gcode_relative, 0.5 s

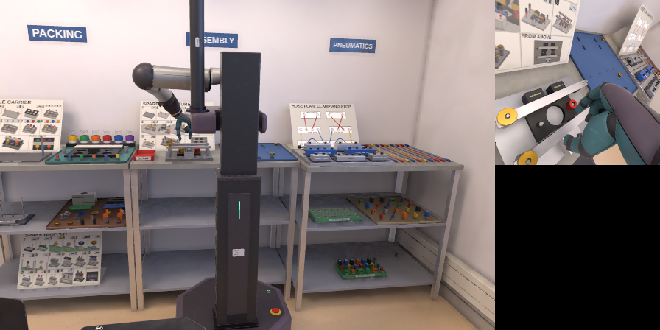R 430 210 115, 0 1 -100, 55 -84 -1, 26, tips 15 18 124, 15 75 125, 6 44 74, -10 40 66, -21 39 59. Base. Camera -1489 188 472, 96 -15 -25, -15 -99 3

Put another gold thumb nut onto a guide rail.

G91 G1 X10.3 Y-84.3 Z-0.1 A0.3 B-0.2 C10.4 S26.0
